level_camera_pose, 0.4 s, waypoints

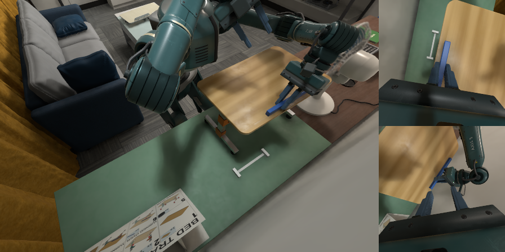R 169 250 446, 64 74 -19, 77 -64 8, 44. L 286 437 368, -34 91 -23, -54 1 84, 13. Base. Camera 697, -3 83 55, 100 4 0
R542562361564574481577436508044 L572609342466591477446501584013 B500500500

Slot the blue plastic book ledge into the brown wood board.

L572605343467591477446501584038
